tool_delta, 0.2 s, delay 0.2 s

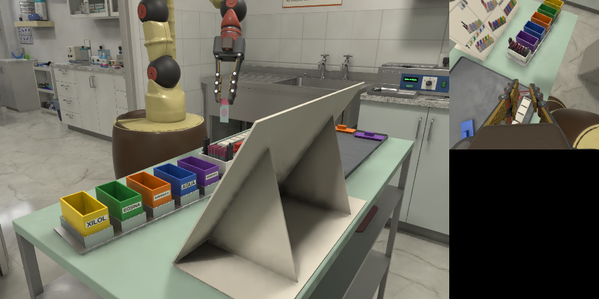R 0 170 984, -10 88 -46, -99 -2 17, 25. Base. Camera 1226, 0 32 95, 100 0 0

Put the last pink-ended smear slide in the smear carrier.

R550503505518500469492
